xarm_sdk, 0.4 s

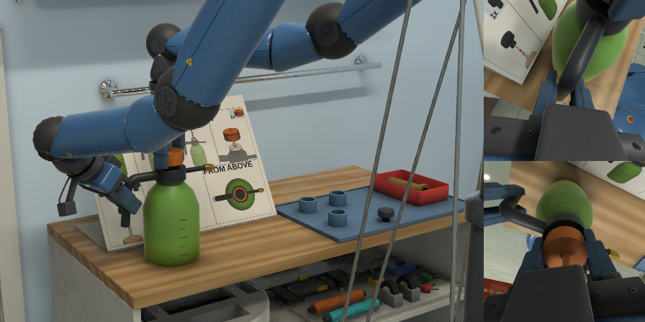R 589 105 207, 1 0 -100, 45 -89 0, 51. L 602 192 129, 15 -69 -71, -98 -17 -3, 21. Base. Camera -645 895 594, 76 -60 -26, -62 -78 -1
right.set_servo_cartesian([588.8, 104.6, 207.2, -179.9, -0.4, 27.0])
right.set_gripper_position(460)
left.set_servo_cartesian([601.7, 191.8, 129.4, -177.2, -45.0, -82.1])
left.set_gripper_position(194)
base.move(0.0, 0.0, 0.0)

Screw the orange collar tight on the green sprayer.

right.set_servo_cartesian([588.2, 104.2, 206.6, -179.9, -0.1, -23.2])
right.set_gripper_position(372)
left.set_servo_cartesian([601.8, 192.4, 129.0, -177.4, -45.0, -81.6])
left.set_gripper_position(4)
base.move(-0.1, 0.2, 0.0)
